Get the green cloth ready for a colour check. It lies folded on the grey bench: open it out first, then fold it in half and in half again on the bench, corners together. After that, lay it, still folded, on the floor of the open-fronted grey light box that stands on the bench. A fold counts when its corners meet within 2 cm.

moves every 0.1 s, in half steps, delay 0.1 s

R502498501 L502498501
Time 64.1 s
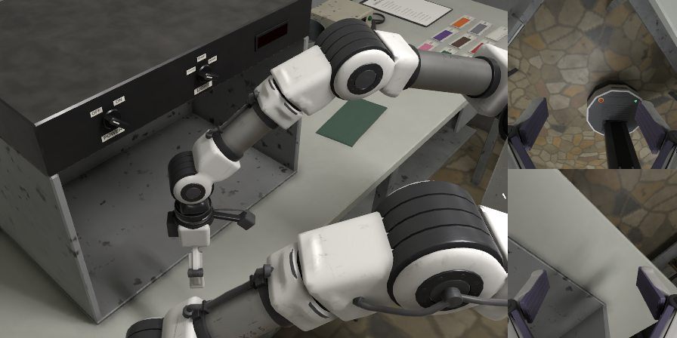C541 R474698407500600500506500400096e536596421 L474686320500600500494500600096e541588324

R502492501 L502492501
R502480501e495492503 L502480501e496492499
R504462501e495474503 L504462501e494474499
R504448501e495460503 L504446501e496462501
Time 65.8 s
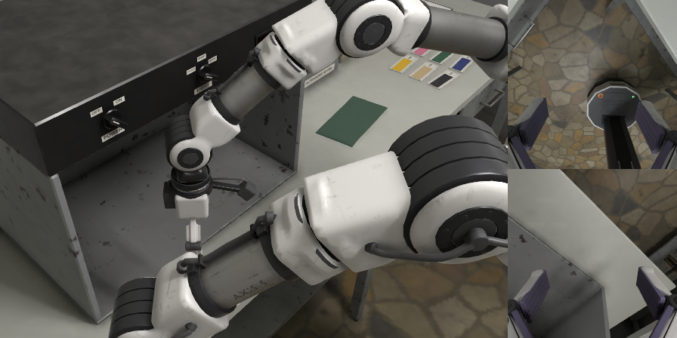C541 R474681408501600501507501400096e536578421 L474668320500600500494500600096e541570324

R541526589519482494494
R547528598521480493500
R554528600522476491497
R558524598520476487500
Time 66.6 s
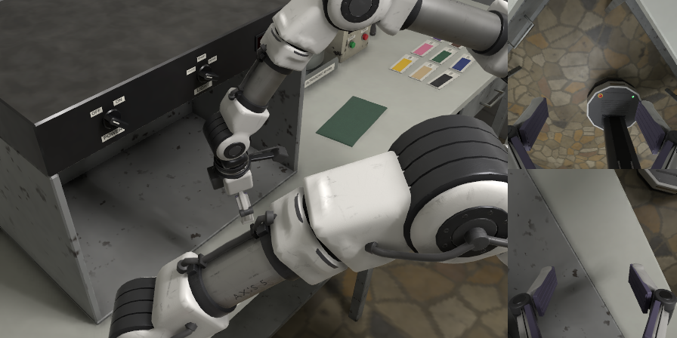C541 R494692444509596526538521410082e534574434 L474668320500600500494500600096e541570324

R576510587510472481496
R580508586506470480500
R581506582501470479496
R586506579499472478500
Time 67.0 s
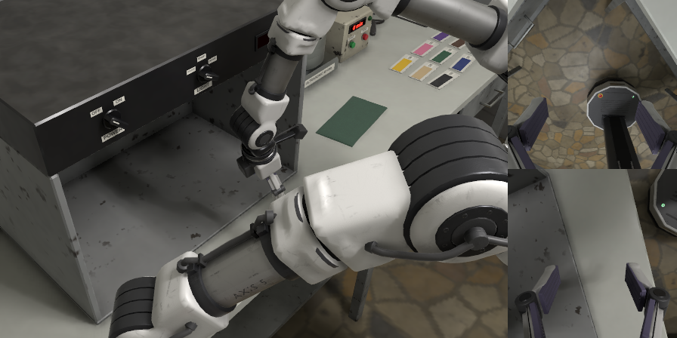C541 R508695462515593533558518421075e533572446 L474668320500600500494500600096e541570324

R589506576497472476495
R593506573493472477500
R596506568489472478495
R596508562487474478500
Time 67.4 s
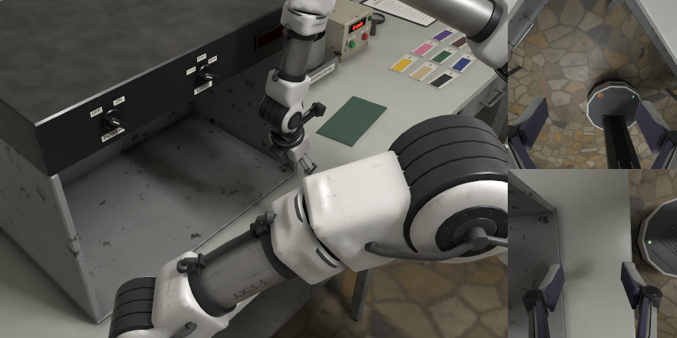C541 R526696477523592532575505434066e535570465 L474668320500600500494500600096e541570324

R601512557485474479495
R601518555483476481500
R597524556484476483493
R589532564485480487500
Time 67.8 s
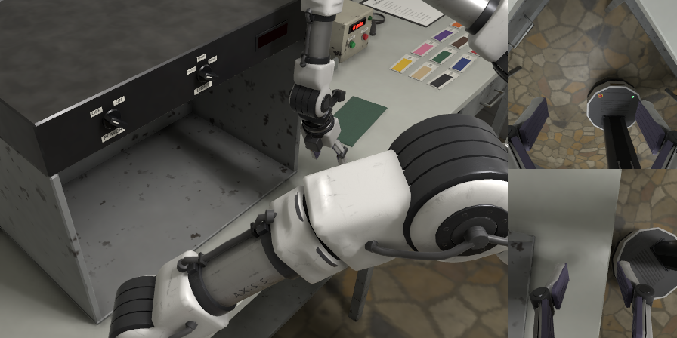C541 R543698488529592527584489447057e541573491 L474668320500600500494500600096e541570324

R574540573490484492497
R553544586498490499500
R532542595507494504500
R520538602513500505500
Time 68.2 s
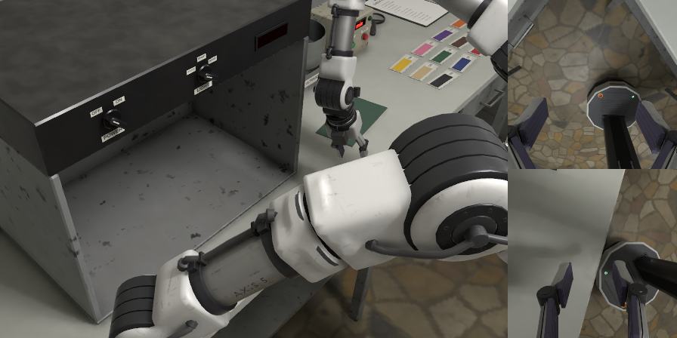C541 R559706501533592521589477460047e558585520 L474668321500600500494500600096e541571324

R516534605518504506500
R519530609522504505500
R522524612523506503500
R526518611525508500500
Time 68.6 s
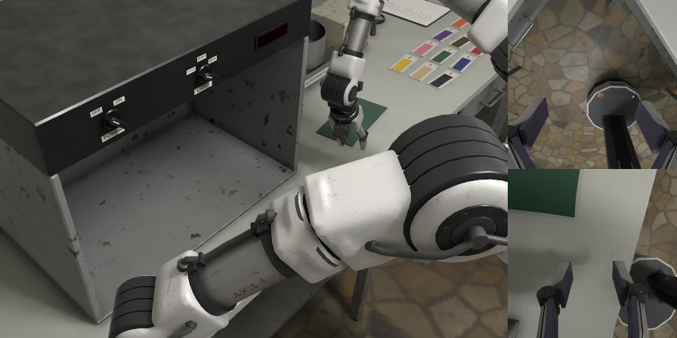C541 R563714522529591528589484458047e575596535 L474668320500600500494500600096e541571324

R532514612527510500500
R539512608527510500500
R545508607526510498500
R550502601526510496500
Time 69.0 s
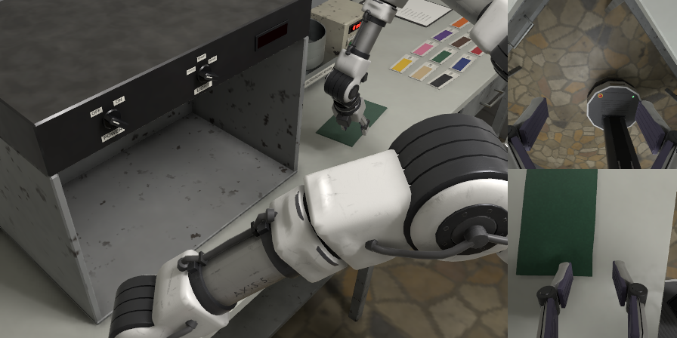C541 R569719547532585541586492450047e588604541 L474668321500600500494500600096e541571324

R553498595523510495500
R544498574519508495500
R535496553516506496500
R521494530 L501500498
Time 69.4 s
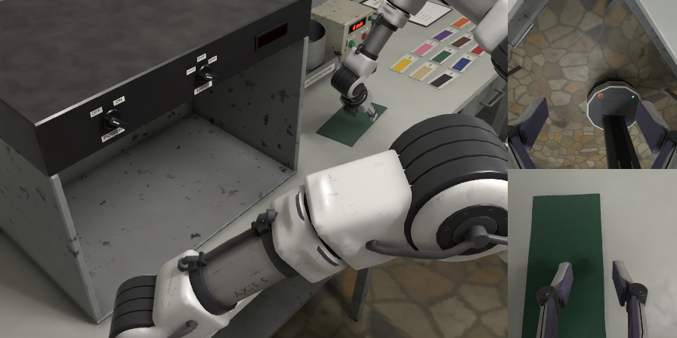C541 R578721566537578550583497444047e598610545 L474668321500600500494500600096e541571324

hold
hold
hold
hold
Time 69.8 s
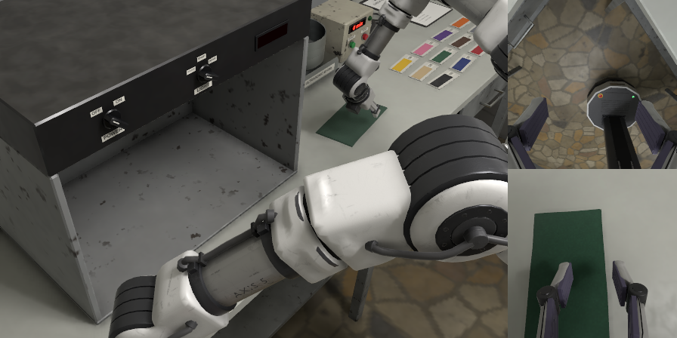C541 R581721570539576553582498442047e599611545 L474668321500600500494500600096e541571324

R501510498
R499524496
R497532495498498500500
R496528493
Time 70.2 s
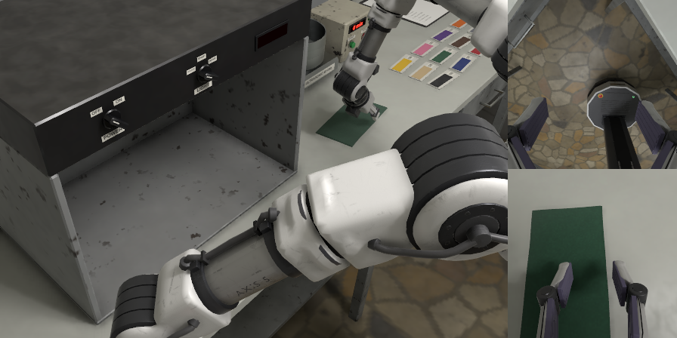C541 R580725570538575553582499443047e589609542 L474668321500600500494500600096e541571324

R501516496
hold
hold
R503496497
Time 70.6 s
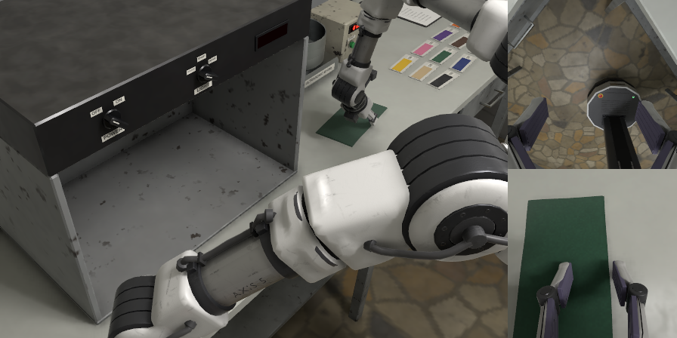C541 R580728569538576553582498443047e580610539 L474668321500600500494500600096e541571324

hold
R501500498
R501502498498500500500
R503504495
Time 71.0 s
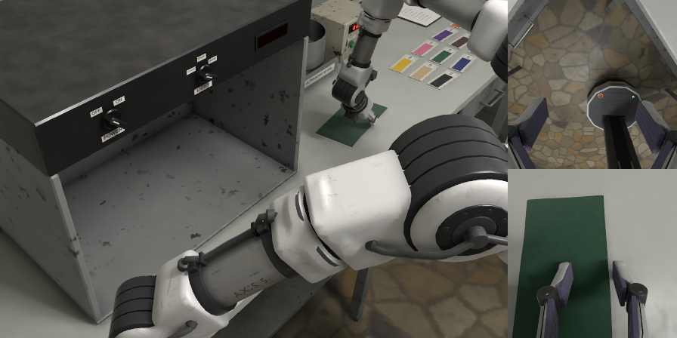C541 R580728569538576553582498443047e580610538 L474668321500600500494500600096e541571324

R503506497
R504506499
R501504498
R501504498
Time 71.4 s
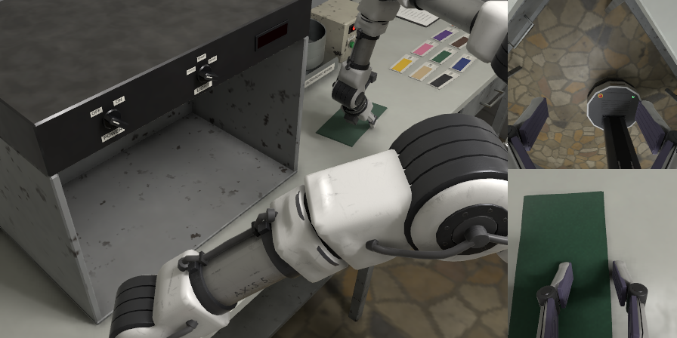C541 R580730569538577552582498443047e577611537 L474668321500600500494500600096e541571324

R501506498
R503496497
hold
hold
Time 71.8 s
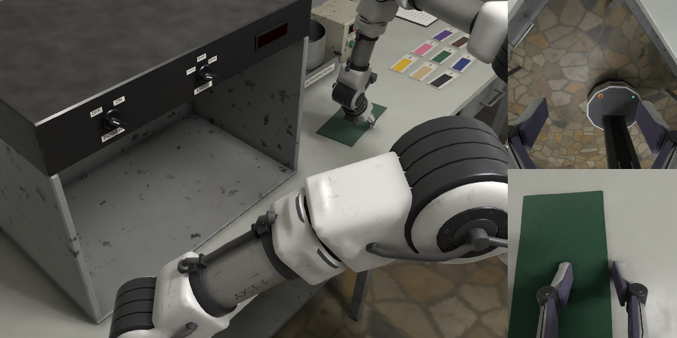C541 R580730569537577552582498443047e576612537 L474668320500600500494500600096e541571324

hold
hold
hold
hold
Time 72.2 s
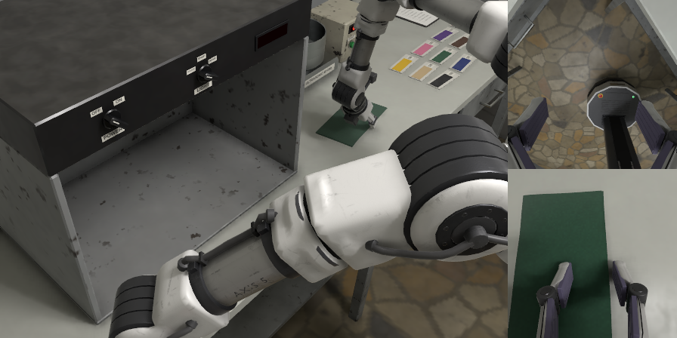C541 R580730569538577552582498443047e577611537 L474668320500600500494500600096e541571324

R502498500500500498500
R502500500500502498495
R502500500
R500500500500500500491
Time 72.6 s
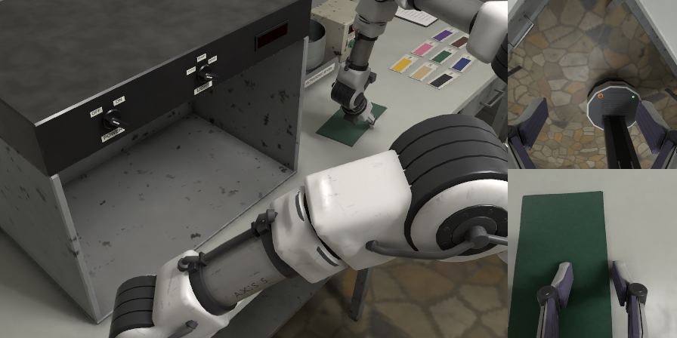C541 R580730569538576552582497443047e576612537 L474668320500600500494500600096e541571324

R500500502
R500500502498500499495
R498500500
R498500500
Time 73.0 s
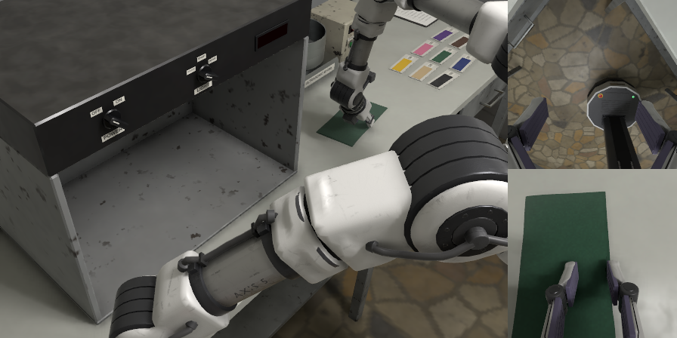C541 R579730569539576552582497443034e575612536 L474668320500600500494500600096e541571324

hold
hold
hold
R502500500500500500497
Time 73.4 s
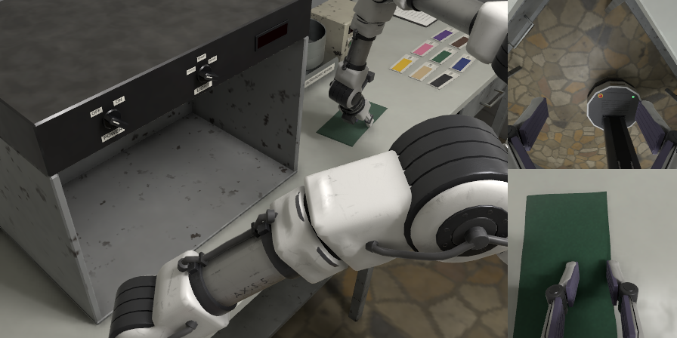C541 R579730570539576551582497443033e575612536 L474668320500600500494500600096e541571324

R500500498
R499500496498498500494
R500500492
R503500485498498499497
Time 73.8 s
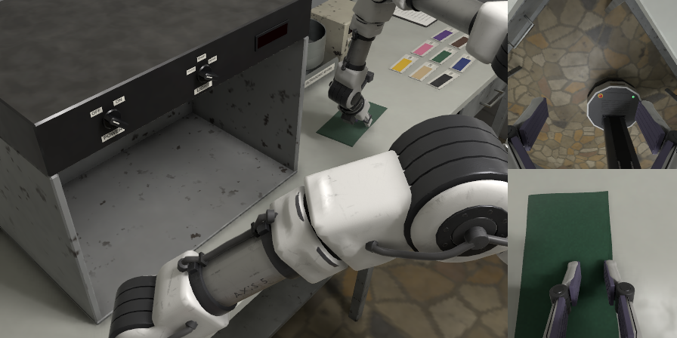C541 R578730569539577552582497443028e575612536 L474668320500600500494500600096e541571324

R503500477
R504500472497500497496
R505500470
R505500470497500497500
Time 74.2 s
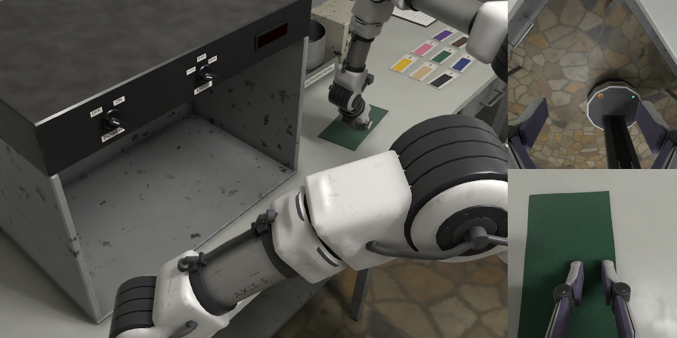C541 R578730565539576551582495444021e573611535 L474668320500600500494500600096e541571324

R504500472495500497500
R504500474495500497495
R504500481495500497500
R503500487497500497497
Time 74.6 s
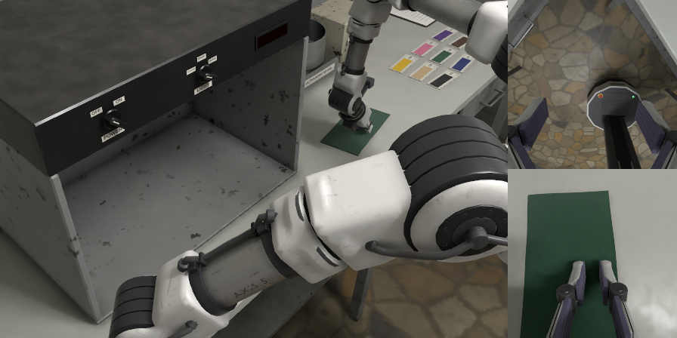C541 R579730560541576550582493444017e571611534 L474668320500600500494500600096e541571324

R500500492497500497500
hold
hold
R504500499498500500495
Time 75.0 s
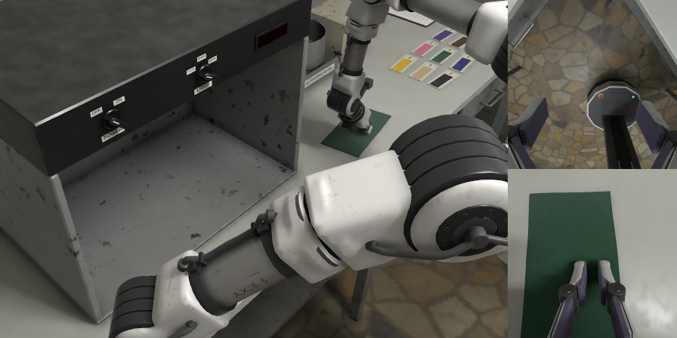C541 R578730559542576549582491444014e570611533 L474668320500600500494500600096e541571324

R502500500
R498498500500500500493
R497496503
R497494503
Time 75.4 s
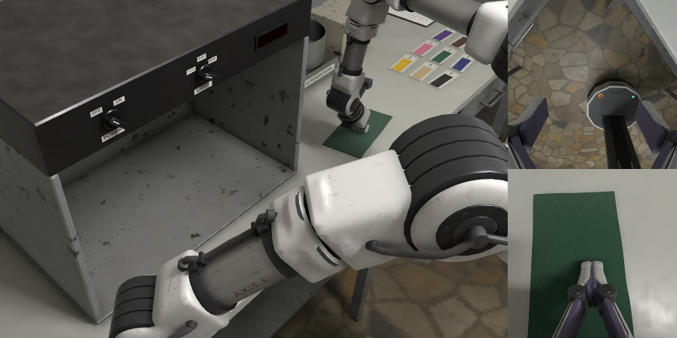C541 R578730559542576549582491444000e569611533 L474668321500600500494500600096e541571324

R496492501
R498492500
R500490500
R498488500
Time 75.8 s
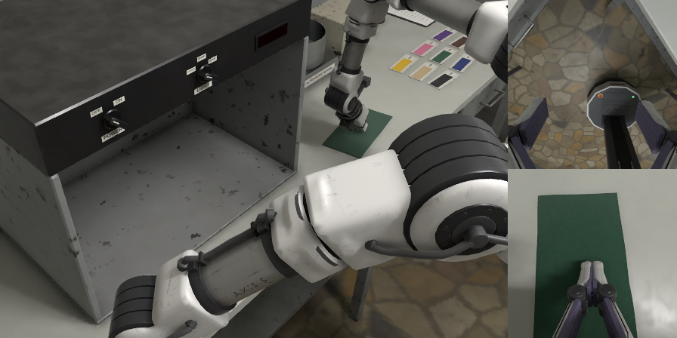C541 R577729560542576549582491444000e570610533 L474668321500600500494500600096e541571324

R497486503
R493482506
R488478509
R488476509
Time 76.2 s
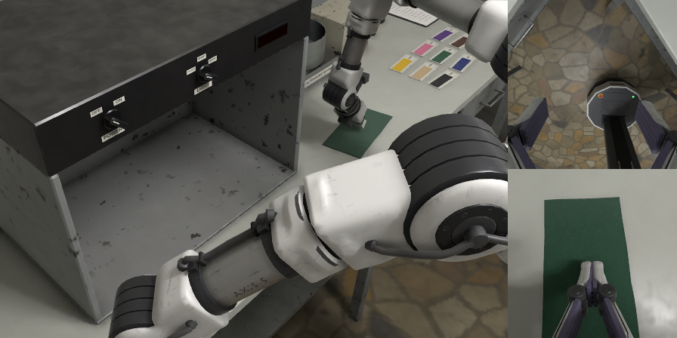C541 R575726561542577549582490444000e572609535 L474668321500600500494500600096e541571324

R493482506
hold
hold
hold
hold
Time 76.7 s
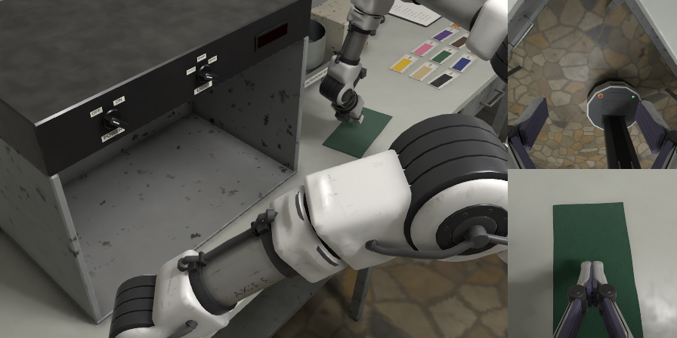C541 R574724563542576549582491444000e574607536 L474668321500600500494500600096e541571324

hold
R503496497
R505494497
hold
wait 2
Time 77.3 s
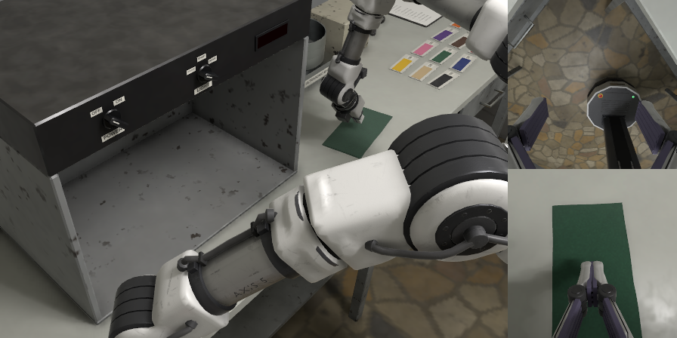C541 R574723562542576549582491444000e575607536 L474668321500600500494500600096e541571324

R515494494504498501527
R528492487509496502540
R542500478508494506540
R549512470504494509530
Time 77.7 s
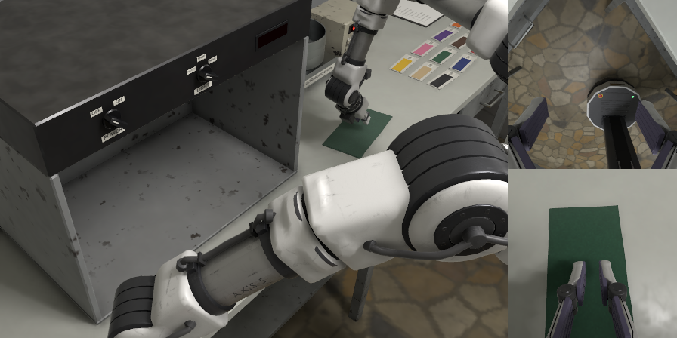C541 R577723561540575552583493445028e578607538 L473668321500600500494500600096e541571324

R539522474500496508500
R523526484
R508516492
hold
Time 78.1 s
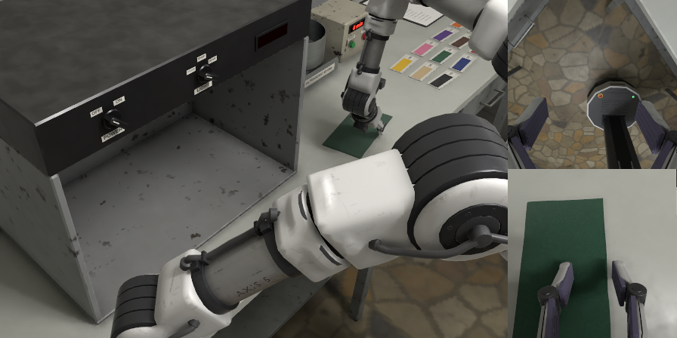C541 R584728557536576554585497447046e581610539 L474667321500600500494500600096e541571324

hold
hold
hold
hold
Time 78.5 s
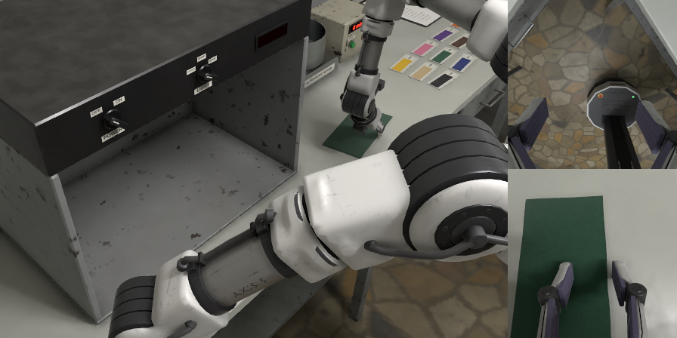C541 R583728557536577553585497447046e579610538 L474668321500600500494500600096e541571324

R500498500
R498502500500498502500
R498504500
R500506500
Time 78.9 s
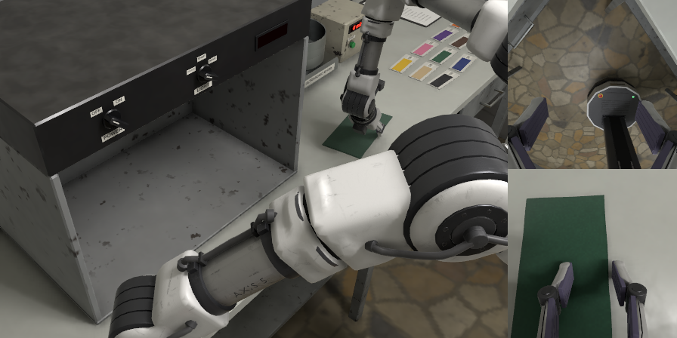C541 R583729557535577554585498448046e579610538 L474668321500600500494500600096e541571324

R502506500
R504506499
R501506498
R501496498
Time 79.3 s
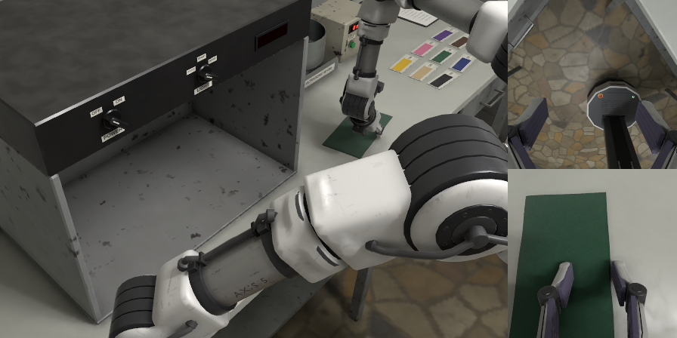C541 R583730557535577554585498448046e575611536 L474668320500600500494500600096e541571324

R502496500
hold
hold
R503498497
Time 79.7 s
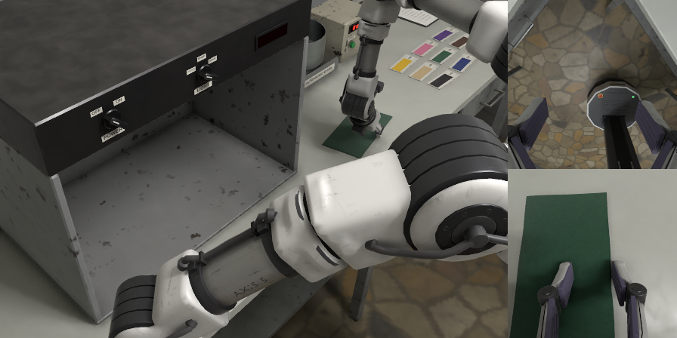C541 R583730557535577554585498448046e576611537 L474668321500600500494500600096e541571324

hold
hold
R503498497
R505500497500500498496
R503500497
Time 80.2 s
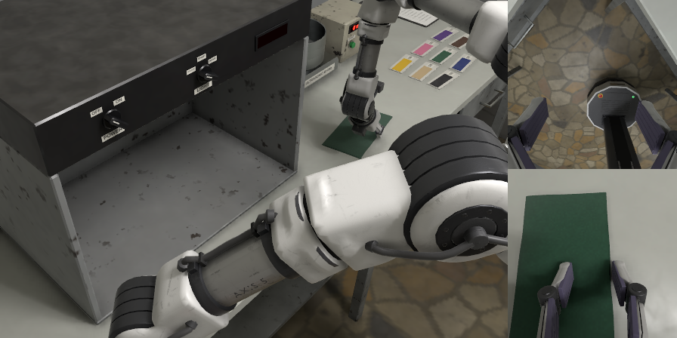C541 R583730557535577554585498448046e576611537 L474668321500600500494500600096e541571324

R502500500500500500494
R500500500
R499500502498500500494
R499500502
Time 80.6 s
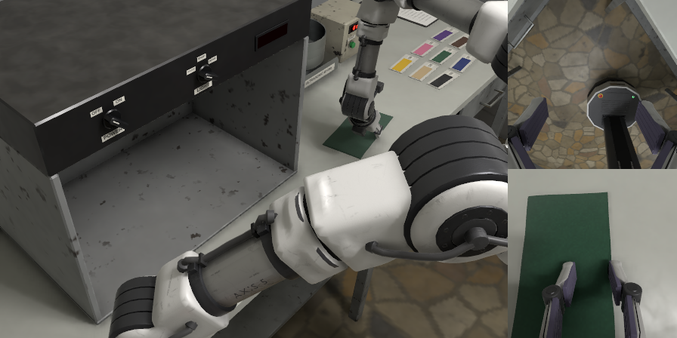C541 R582730557535576554585498448039e575611536 L474668320500600500494500600096e541571324

R500500502500500498496
R499500502
R498500500500500498495
R499500502
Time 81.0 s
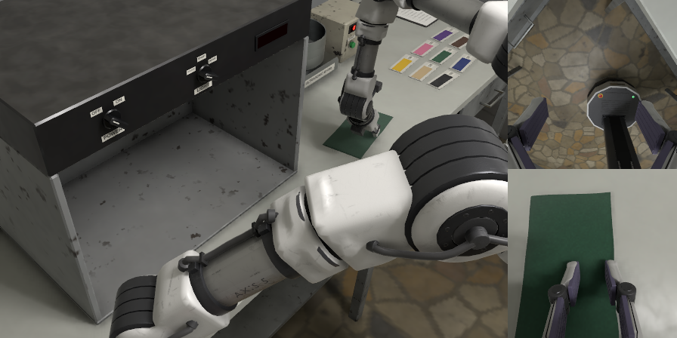C541 R582730557535576554585498448030e574611536 L474668320500600500494500600096e541571324

R499500502498500500495
R499500502498500500497
R500500500500502498497
R498500500
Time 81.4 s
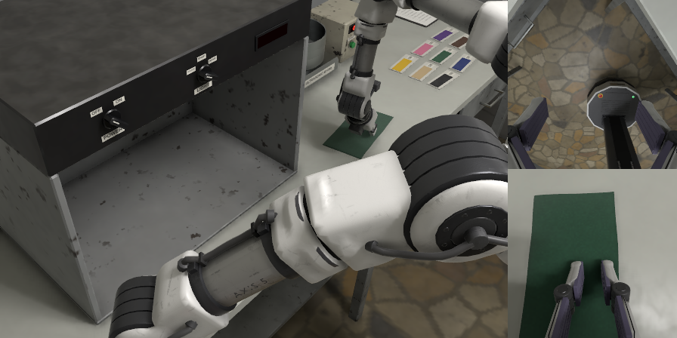C541 R581730558535577554585497448022e574611536 L474668321500600500494500600096e541571324

R497500503500500498500
hold
hold
hold
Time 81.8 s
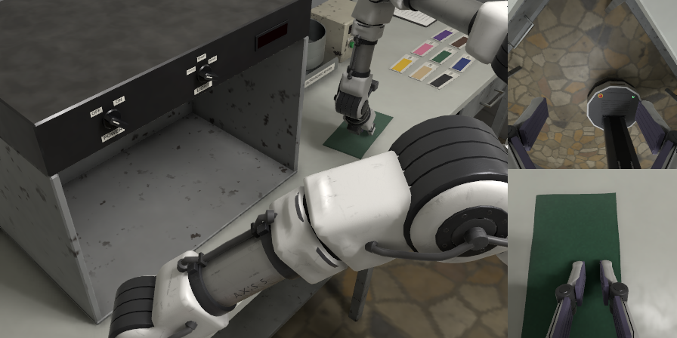C541 R580730558536576554585496448018e572611535 L474668320500600500494500600096e541571324

hold
hold
R502500500498500499503
R502500500494500493503
R504500499492500492508
